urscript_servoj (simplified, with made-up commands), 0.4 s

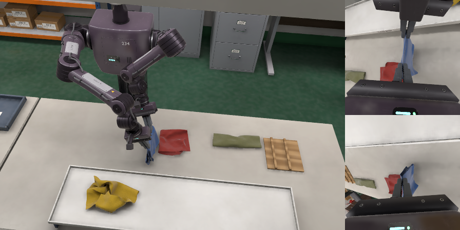R joints 97 -8 -106 61 -60 28 -16, 489 177 964, -15 35 -92, 1 -93 -36, 4. L joints 126 10 -132 138 -73 -14 24, 386 176 968, 47 32 -82, 1 -93 -36, 3. Torso joints 751. Base. Camera 1403 340 2130, -69 -4 -72, -9 100 3
right: servoj([1.6866, -0.1425, -1.8506, 1.0639, -1.0434, 0.4943, -0.2766])
right: rq_move(246)
left: servoj([2.2014, 0.1713, -2.2995, 2.4016, -1.2683, -0.2523, 0.4192])
left: rq_move(248)
set_torso([0.751])
set_base([0.000, 0.000, 0.0000])

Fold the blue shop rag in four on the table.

right: servoj([1.6880, -0.1399, -1.8504, 1.0658, -1.0423, 0.4908, -0.2768])
right: rq_move(249)
left: servoj([2.2007, 0.1706, -2.2992, 2.4012, -1.2683, -0.2491, 0.4187])
left: rq_move(255)
